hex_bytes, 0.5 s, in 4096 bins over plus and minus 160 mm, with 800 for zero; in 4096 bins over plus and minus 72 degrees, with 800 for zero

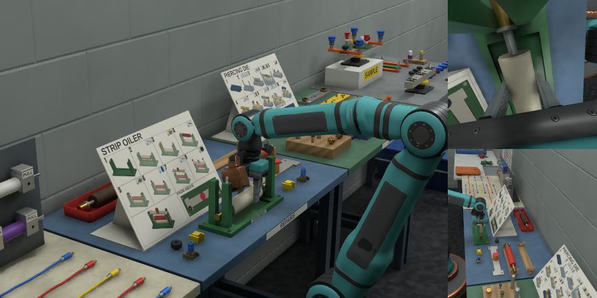R 77 859 1963, 0 100 0, 84 0 -54, 43. Base. Camera 1724, 0 34 94, 100 0 0

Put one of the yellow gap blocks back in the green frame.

7F88018097FE809800797800800800
